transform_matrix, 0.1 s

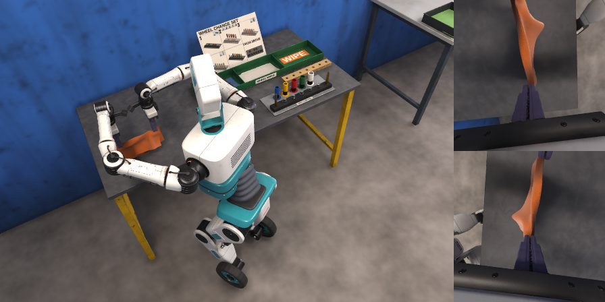R 467 -11 966, 4 0 -100, 87 -49 4, 2. L 567 154 953, 2 -2 -100, -86 51 -3, 3. Base. Camera -626 846 2264, 39 -52 -76, -85 -52 -8
right matrix: 0.495 0.868 0.040 0.467 0.869 -0.495 -0.002 -0.011 0.018 0.036 -0.999 0.966; gripper: 0.002
left matrix: -0.507 -0.862 0.020 0.567 -0.862 0.506 -0.016 0.154 0.004 -0.025 -1.000 0.953; gripper: 0.003
base: 0.000 0.000 0.000

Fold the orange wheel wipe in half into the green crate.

right matrix: 0.432 0.897 0.096 0.477 0.902 -0.431 -0.029 -0.033 0.016 0.099 -0.995 0.986; gripper: 0.000
left matrix: -0.460 -0.885 0.074 0.566 -0.888 0.460 -0.018 0.144 -0.018 -0.074 -0.997 0.976; gripper: 0.000
